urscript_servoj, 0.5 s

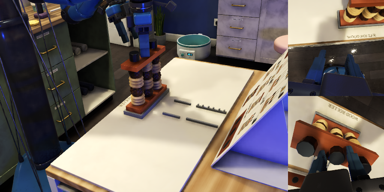R joints -33 54 48 0 -102 163, 609 130 201, 0 0 -100, -77 64 0, 42. L joints 1 -6 134 0 -103 0, 446 218 182, 42 0 -91, 0 -100 0, 41. Torso joints 780. Base. Camera 1271 -483 559, -64 58 -50, 70 71 -7
servoj([-0.5780, 0.9346, 0.8361, 0.0018, -1.7749, 2.8478]) # right
rq_move(141) # right
servoj([0.0090, -0.1086, 2.3383, 0.0030, -1.7943, -0.0030]) # left
rq_move(143) # left
set_torso([0.780])
set_base([0.000, 0.000, 0.0000])

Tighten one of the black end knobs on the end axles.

servoj([-0.5820, 0.9469, 0.8721, 0.0015, -1.8239, 2.8347]) # right
set_base([0.000, 0.000, 0.0001])
